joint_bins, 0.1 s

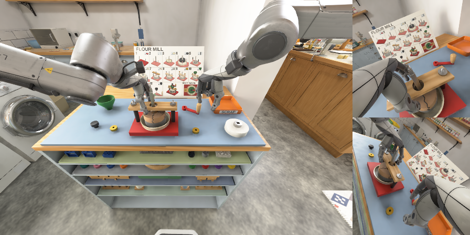R joints 114 74 -86 117 -80 57 -144, 499 -100 153, 0 0 -100, 82 57 0, 27, tips 14 20 134, 16 81 136, 7 47 80, -11 43 71. L joints 128 75 -113 142 68 -51 108, 534 118 122, 0 -26 -97, -100 -1 0, 66, tips 12 -10 134, 25 -92 135, 7 -92 135, -11 -43 72. Torso joints 551. Camera 140 1 381, 77 1 -63, 2 -100 0

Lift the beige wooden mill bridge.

128 128 128 128 128 128 128 69 128 128 128 128 128 128 128 128 128 128 128 128 128 128 128 128 128 128 128 145 128 126 128 128 130 128 128 130 128 128 128 128 128
